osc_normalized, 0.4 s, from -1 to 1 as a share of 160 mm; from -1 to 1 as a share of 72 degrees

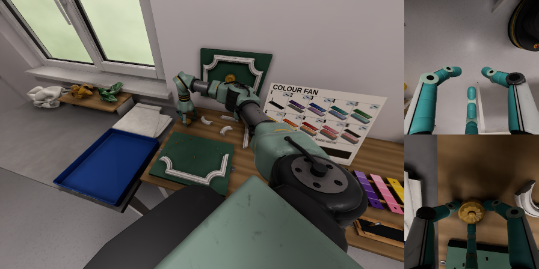R 607 -360 15, 0 0 -100, -96 -28 0, 50, tips 0 -33 147, 29 16 147, -29 17 147. L 524 482 72, 0 0 -100, -54 -84 0, 45, tips 0 30 147, 26 -15 146, -26 -15 146. Base. Head -39 47. Camera 88 -50 544, 52 -43 -73, -63 -78 0

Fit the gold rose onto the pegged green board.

[0.000, 0.002, 0.000, 0.000, 0.000, 0.000, 0.53, 0.000, 0.004, -0.011, -0.012, -0.004, -0.011, 0.017, -0.011, -0.009, 0.000, 0.000, 0.000, 0.000, 0.000, 0.000, 0.37, 0.000, 0.000, 0.000, 0.000, 0.000, 0.000, 0.000, 0.000, 0.000, 0.000, 0.000, 0.000, 0.000, 0.000]
